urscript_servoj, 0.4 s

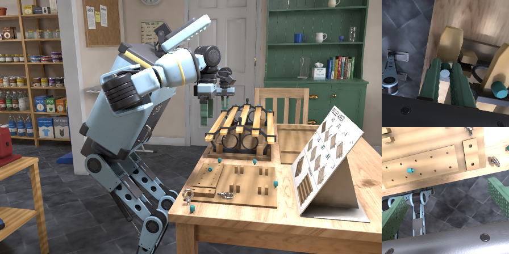R joints 138 76 -84 119 -75 107 -134, 402 -380 1007, 0 0 -100, 0 -100 0, 110. L joints 112 101 -82 111 91 -88 -79, 351 557 876, 0 0 -100, 100 0 0, 15. Torso joints 353. Base. Camera 595 -1508 1250, -21 95 -23, 98 21 -2
servoj([2.4038, 1.3288, -1.4733, 2.0834, -1.3146, 1.8657, -2.3454]) # right
rq_move(0) # right
servoj([1.9535, 1.7552, -1.4371, 1.9384, 1.5930, -1.5382, -1.3836]) # left
rq_move(221) # left
set_torso([0.353])
set_base([0.000, 0.000, 0.0000])

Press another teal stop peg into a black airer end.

servoj([2.4036, 1.3280, -1.4735, 2.0828, -1.3148, 1.8656, -2.3453]) # right
servoj([1.9427, 1.7498, -1.4466, 1.9385, 1.5865, -1.5191, -1.3781]) # left
rq_move(255) # left
set_base([0.000, 0.000, -0.0006])
